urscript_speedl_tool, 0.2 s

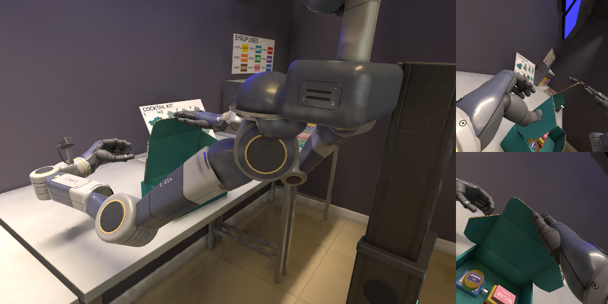R -104 260 915, -48 82 31, -69 -57 44, 31, tips 56 104 74, 27 145 94, 5 154 102, -18 146 96, -40 125 80. L -297 285 841, 87 12 49, 43 32 -84, 39, tips 15 -20 124, 21 -74 125, 4 -74 125, -12 -74 122, -27 -76 109. Base. Camera 1368, 1 31 95, 100 -4 0

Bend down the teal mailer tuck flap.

speedl(in_tool([0.007, -0.054, 0.009, 0.00, 0.00, 0.00]), a=5) # right
rq_move(177) # right
set_thumb([0.000, 0.000, 0.000]) # right
set_index([0.000, -0.003, 0.007]) # right
set_middle([0.000, 0.000, 0.000]) # right
set_ring([0.000, 0.000, 0.000]) # right
set_little([0.000, -0.003, 0.005]) # right
speedl(in_tool([0.001, 0.001, 0.000, 0.00, 0.00, 0.00]), a=5) # left
rq_move(151) # left
set_thumb([0.000, 0.000, 0.000]) # left
set_index([0.000, 0.000, 0.000]) # left
set_middle([0.000, 0.000, 0.000]) # left
set_ring([0.000, 0.000, 0.000]) # left
set_little([0.000, 0.000, 0.000]) # left
set_base([0.000, 0.000, 0.00])
